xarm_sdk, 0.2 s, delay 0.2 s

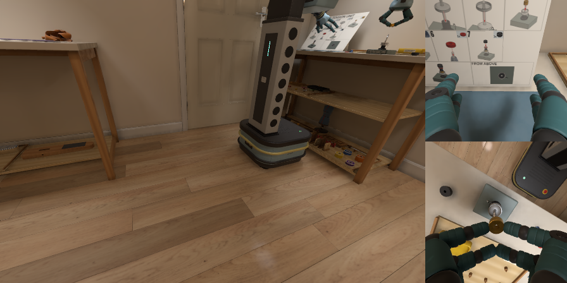R 383 -275 881, -1 0 -100, -50 87 1, 15, tips 19 -15 109, 19 16 109, -19 6 108, -19 -7 108. L 531 222 911, 82 0 -57, 0 -100 0, 112, tips 19 66 131, 19 -66 131, -19 -66 131, -19 66 131. Base. Camera -903 -949 775, 35 81 -48, 93 -38 3
right.set_servo_cartesian([383.1, -275.4, 881.0, 179.7, -0.2, -149.9])
right.set_gripper_position(114)
right.move_thumb(18.5, -15.1, 108.6)
right.move_index(18.6, 16.0, 108.8)
right.move_middle(-18.6, 6.1, 108.3)
right.move_ring(-18.6, -6.9, 108.4)
left.set_servo_cartesian([530.5, 222.1, 910.8, -179.7, -55.4, 0.0])
left.set_gripper_position(850)
left.move_thumb(18.5, 66.1, 131.1)
left.move_index(18.6, -66.1, 131.0)
left.move_middle(-18.6, -66.1, 131.0)
left.move_ring(-18.6, 66.1, 131.0)
base.move(0.0, 0.0, 0.0)

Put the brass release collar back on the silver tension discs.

right.set_servo_cartesian([387.0, -274.8, 857.8, 179.8, 0.1, -149.9])
right.set_gripper_position(0)
right.move_thumb(18.5, -12.2, 107.8)
right.move_index(18.6, 11.9, 106.8)
right.move_middle(-18.6, 2.1, 106.3)
right.move_ring(-18.6, -2.9, 106.4)
left.set_servo_cartesian([530.3, 222.1, 911.0, -179.7, -55.5, 0.0])
base.move(0.2, 0.0, 0.0)
